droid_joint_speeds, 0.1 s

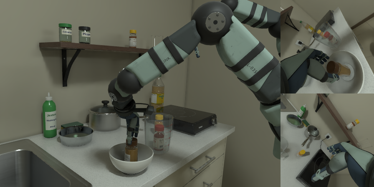R joints 159 -1 48 65 65 -46 -27, 523 -57 1308, 0 0 -100, 100 0 0, 81, tips 13 -10 103, 18 89 104, 3 89 105, -11 90 102. L joints 147 24 -25 95 -44 -39 -63, 493 321 1027, 0 -1 -100, -50 86 -1, 55, tips 12 -5 105, 17 -72 105, 3 -73 105, -10 -73 102. Torso joints 730. Camera 31 805 1290, 66 -73 -17, -74 -67 4

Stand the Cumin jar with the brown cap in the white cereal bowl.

[0.00, 0.00, 0.00, 0.00, 0.00, 0.00, 0.00, 0.00, 0.000, 0.000, 0.000, 0.000, 0.000, 0.000, 0.000, 0.000, 0.000, 0.000, 0.000, 0.000, 0.42, -0.04, -0.08, 0.00, -0.05, -0.35, 0.23, 0.32, 0.000, 0.000, 0.000, 0.000, 0.000, 0.000, 0.000, 0.000, 0.000, 0.000, 0.000, 0.000, -0.001]
